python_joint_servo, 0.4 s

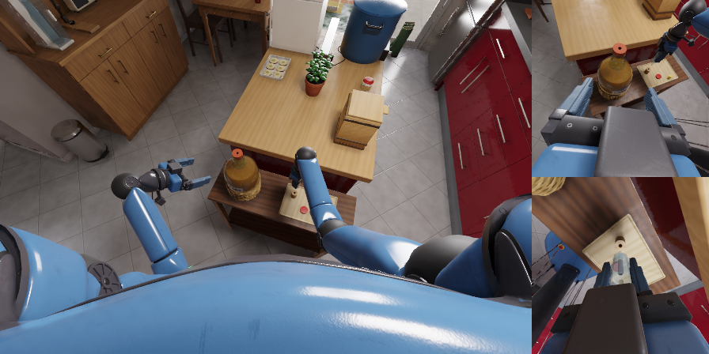R joints -6 15 72 0 -87 -38, 522 -172 889, 0 0 -100, 69 -72 0, 33. L joints 28 -5 121 54 -96 -62, 469 223 1124, 53 -63 -57, -77 -64 0, 94. Torso joints 845. Camera 95 -3 1752, 47 -2 -88, -4 -100 0
right.servo_j([-0.098, 0.260, 1.253, -0.002, -1.513, -0.668])
right.gripper.move(0.033)
left.servo_j([0.497, -0.080, 2.109, 0.939, -1.677, -1.085])
left.gripper.move(0.094)
torso.move(0.845)

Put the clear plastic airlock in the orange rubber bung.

right.servo_j([-0.124, 0.269, 1.424, -0.002, -1.696, -0.643])
right.gripper.move(0.000)
